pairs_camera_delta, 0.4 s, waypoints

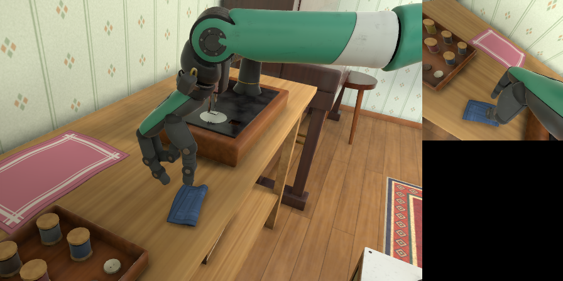R -67 66 607, 20 92 34, -89 2 45, 15, tips 21 33 154, 23 83 155, 9 54 92. Camera 424, 8 -86 -50

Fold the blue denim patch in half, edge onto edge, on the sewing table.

position x=+10 y=-70 z=-42 rotation rx=+4.3 ry=-5.4 rz=+10.1 grip=+1 thumb thumb_x=+0 thumb_y=-1 thumb_z=-1 index index_x=+0 index_y=+0 index_z=+0 middle middle_x=+0 middle_y=+0 middle_z=+0
